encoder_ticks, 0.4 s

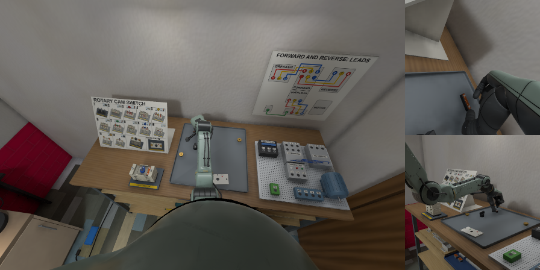R joints -12 24 73 6 -50 -28, 754 174 10, 25 -12 -96, 82 56 14, 18, tips 22 30 129, 23 82 130, 8 52 90, -13 48 80. Torso joints 725. Base. Camera 103 16 833, 60 13 -79, 21 -98 0
1906,2316,2879,2122,1477,1731,18,22,30,129,23,82,130,8,52,90,-13,48,80,725,0,0,2048

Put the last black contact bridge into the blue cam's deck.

1887,2331,2867,2005,1436,1990,11,22,34,129,23,76,130,8,52,90,-13,48,80,725,0,0,2048
